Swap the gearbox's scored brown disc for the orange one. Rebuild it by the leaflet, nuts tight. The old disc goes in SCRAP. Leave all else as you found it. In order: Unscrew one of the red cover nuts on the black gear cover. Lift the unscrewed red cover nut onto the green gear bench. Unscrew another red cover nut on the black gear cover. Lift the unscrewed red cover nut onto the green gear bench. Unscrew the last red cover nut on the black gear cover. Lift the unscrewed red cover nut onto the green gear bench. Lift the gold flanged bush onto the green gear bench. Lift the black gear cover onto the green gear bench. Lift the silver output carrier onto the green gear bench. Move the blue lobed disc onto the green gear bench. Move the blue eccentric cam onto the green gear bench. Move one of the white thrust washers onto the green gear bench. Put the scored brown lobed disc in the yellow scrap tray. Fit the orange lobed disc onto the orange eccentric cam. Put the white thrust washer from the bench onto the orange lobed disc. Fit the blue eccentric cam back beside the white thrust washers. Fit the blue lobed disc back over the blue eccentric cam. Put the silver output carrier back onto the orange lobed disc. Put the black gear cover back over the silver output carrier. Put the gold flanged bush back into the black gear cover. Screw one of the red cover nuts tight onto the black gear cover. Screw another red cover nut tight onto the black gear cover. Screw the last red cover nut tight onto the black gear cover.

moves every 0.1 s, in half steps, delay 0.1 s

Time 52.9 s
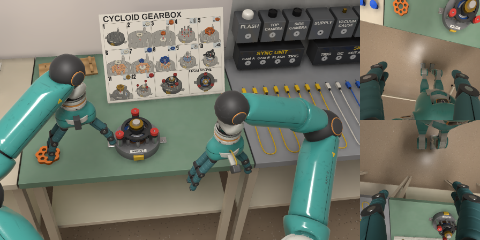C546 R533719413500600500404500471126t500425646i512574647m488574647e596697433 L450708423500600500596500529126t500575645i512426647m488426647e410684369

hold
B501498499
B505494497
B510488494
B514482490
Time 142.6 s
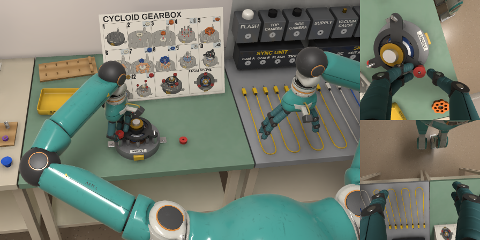C546 R584719453500600500401500487126t500425646i512574647m488574647e649697463 L465749472502600503467503406026t500523646i512479646m488479647e427709408

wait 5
L500500500500498500500t500495500i500504500m500505500
L500500500500494500500
L500500500500492500500t500495500i500504500m500505500
L500500500500492500500t500499500i500504500m500506500
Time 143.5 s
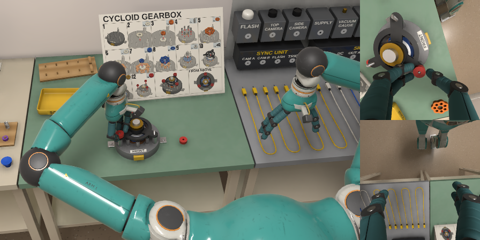C546 R584719453500600500401500487126t500425646i512574647m488574647e649697463 L465749472502600503469503405021t500520646i512481646m488482647e427709408

L500500500500492500500t500497499i500501500m500503499
L500500500500482500500t500490496i500506498m500507497
L502500499500454500500t500484493i500510496m500510495e503494501
L502500499500422500500t500483493i500512495m500512495
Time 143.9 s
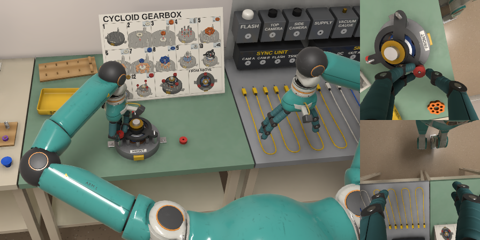C546 R584719453500600500401500487126t500425646i512574647m488574647e649697463 L465749472501600503478503403018t500519646i512483647m488484647e427709408

L502498499500400500500
L503498501500390500500e504492505
L503500501500386500500
L503500503501384502500
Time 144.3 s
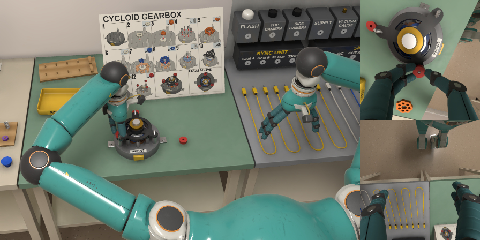C546 R584719453500600500401500487126t500425646i512574647m488574647e649697463 L465749472499600502546502411016t500517645i512483646m488485646e428707408

L501498504501384502500
L501498504500384500500e505494507
L500500504502384499500
L500498504502384499500
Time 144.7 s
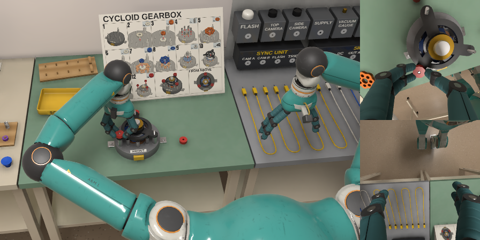C546 R584719453500600500401500487126t500425646i512574647m488574647e649697463 L466749472497600500598503478016t500517645i512483646m488485646e429707410

L498498505500384500500
L497500503500384500500e504494505
L497500503501384502500
L497498503500382500500
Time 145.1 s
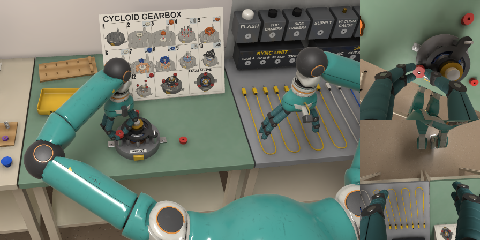C546 R584719453500600500401500487126t500425646i512574647m488574647e649697463 L466749472498600497579504561016t500517645i512484646m488485646e430706411

L494500502500382500500e501494497
L494500502500384500500
L496498500501384502500
L496500500500384500500
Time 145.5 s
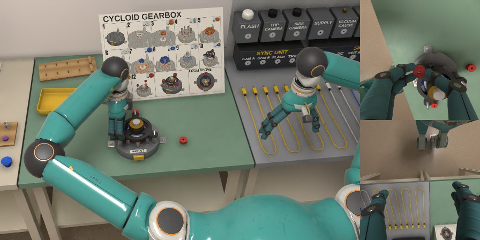C546 R584719453500600500401500487126t500425646i512574647m488574647e649697463 L465749473501600496492504600016t500517645i512483646m488485646e430705411

L496500500500384500500
L495498498500384500500e498492488
L497500497500384500500
L497500497500384500500
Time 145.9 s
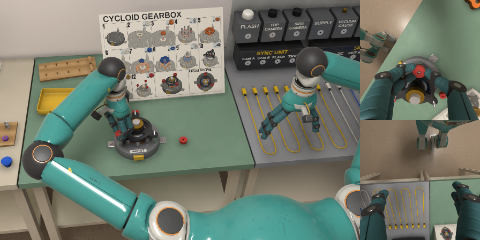C546 R584719453500600500401500487126t500425646i512574647m488574647e649697463 L465749473503600497425504566016t500517645i512483646m488485646e429705409

L499500496500384500500
L499500496500384500500
L500498496500384500500e499494492
L501500497500392500500
